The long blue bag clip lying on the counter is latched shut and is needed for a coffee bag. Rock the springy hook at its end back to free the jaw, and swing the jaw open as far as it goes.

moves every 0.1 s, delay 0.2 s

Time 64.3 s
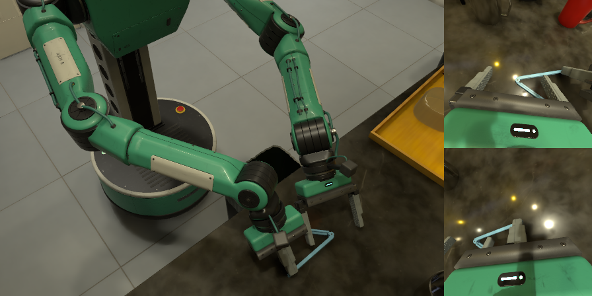C552 R536695318538582457413516453000e430650382 L561694339527567431407500464110e538660470

L502503511503500501500
L502500516504500502500
L501501519505500502500
L503501522506500502500
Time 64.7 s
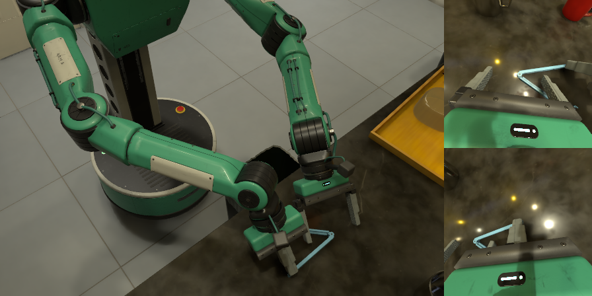C552 R536695318539582457413516453000e430650382 L561696344526571434407500463110e541661473

L506501523507500503500
L510501523507500503500
L514501520507500503500
L518501518508500502500
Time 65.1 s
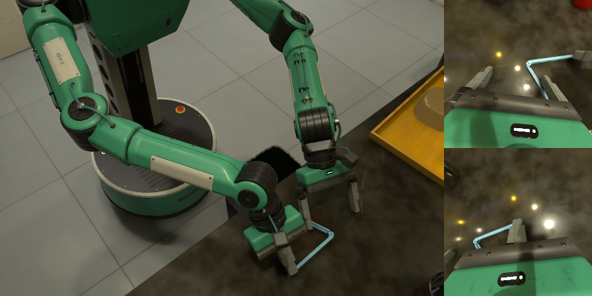C552 R535695318538582457413516453000e430650382 L564696353523577441407499463110e547662478

L519501515508500502500e501490498
L518500511507500502500
L517499507506500502500
L514500504
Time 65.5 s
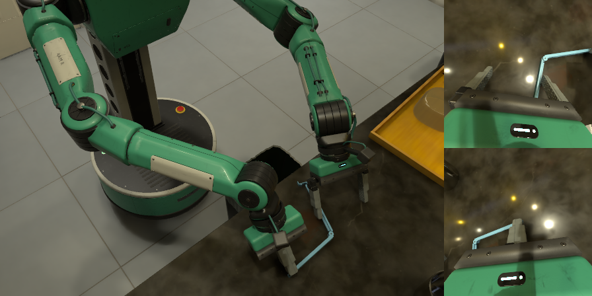C552 R535695318538582457413516453000e430650382 L571697358521583448407500463110e549658479

L512500501
L510499501500500500500
L509499500
L507499500
